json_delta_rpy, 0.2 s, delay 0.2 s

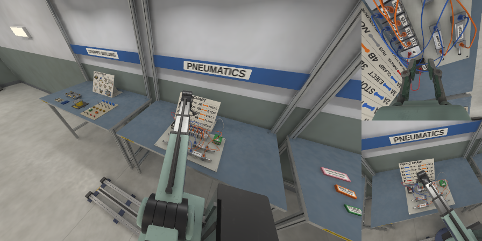R 149 -673 203, 5 -3 -100, 51 86 0, 28. Base. Camera -23 88 852, 20 -74 -65, -96 -27 0

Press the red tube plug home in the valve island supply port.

{"arm": {"position": {"x": 23.2, "y": -32.9, "z": -8.2}, "rotation": {"roll": 4.4, "pitch": 8.0, "yaw": 1.4}}}
